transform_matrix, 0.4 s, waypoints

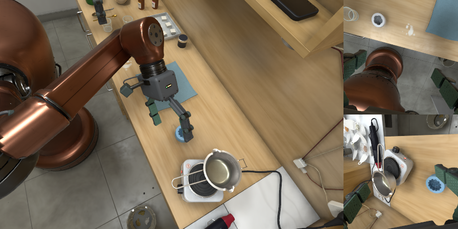R 558 -582 947, 4 -64 -77, -24 74 -63, 138. L 501 -100 1030, 0 0 -100, 0 -100 0, 138. Camera 427 -725 1438, 28 35 -89, 89 -45 10
right matrix: -0.971 -0.238 0.036 0.558 -0.205 0.739 -0.642 -0.582 0.126 -0.630 -0.766 0.947; gripper: 0.138
left matrix: 1.000 -0.001 0.000 0.501 -0.001 -1.000 0.001 -0.100 0.000 -0.001 -1.000 1.030; gripper: 0.138

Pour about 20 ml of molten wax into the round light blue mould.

right matrix: -0.947 -0.249 0.201 0.591 -0.314 0.610 -0.727 -0.609 0.058 -0.752 -0.656 0.897
